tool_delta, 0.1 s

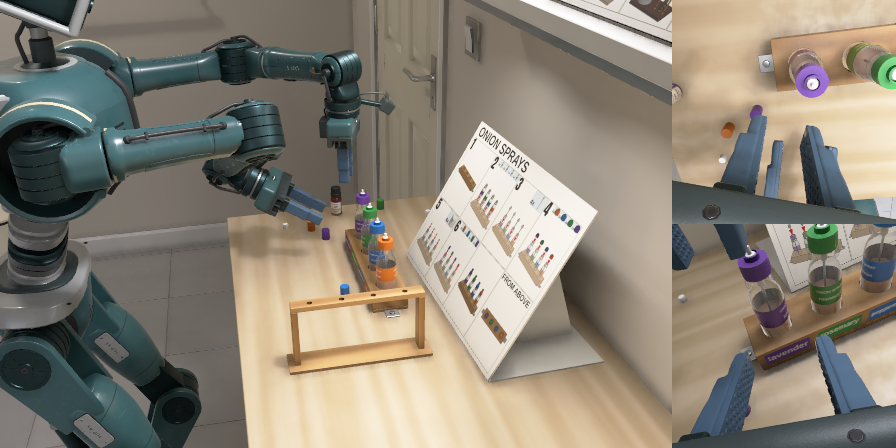R -63 633 1360, 87 49 -6, -8 1 -100, 49. L -4 563 1385, 1 100 0, -17 0 -99, 28. Base. Camera 1575, -2 44 90, 100 4 0

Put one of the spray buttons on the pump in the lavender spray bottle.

R500534500499500500500 L455479519500500488500 B500500500
